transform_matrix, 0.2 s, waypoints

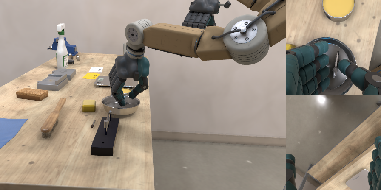R 623 23 275, 0 0 -100, 0 100 0, 156, tips 0 -96 181, 43 93 184, 14 93 184, -14 93 184, -43 93 184. L 665 434 73, 37 -16 -91, -49 -87 -5, 18, tips 0 24 180, 43 -20 184, 14 -20 184, -14 -20 184, -43 -20 184. Camera -35 1062 388, 66 -68 -32, -70 -71 6
right matrix: -1.000 0.003 -0.003 0.623 0.003 1.000 -0.002 0.023 0.003 -0.002 -1.000 0.275; gripper: 0.156; thumb: 0.000 -0.096 0.181; index: 0.043 0.093 0.184; middle: 0.014 0.093 0.184; ring: -0.014 0.093 0.184; little: -0.043 0.093 0.184
left matrix: 0.787 -0.491 0.374 0.665 -0.467 -0.870 -0.160 0.434 0.403 -0.049 -0.914 0.073; gripper: 0.018; thumb: 0.000 0.024 0.180; index: 0.043 -0.020 0.184; middle: 0.014 -0.020 0.184; ring: -0.014 -0.020 0.184; little: -0.043 -0.020 0.184

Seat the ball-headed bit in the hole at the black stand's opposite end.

right matrix: -1.000 0.002 -0.001 0.623 0.002 1.000 -0.001 0.023 0.001 -0.001 -1.000 0.275
left matrix: 0.787 -0.491 0.374 0.665 -0.467 -0.870 -0.160 0.434 0.403 -0.049 -0.914 0.074; gripper: 0.022; thumb: 0.000 0.026 0.180; index: 0.043 -0.022 0.184; middle: 0.014 -0.023 0.184; ring: -0.014 -0.022 0.184; little: -0.043 -0.022 0.184
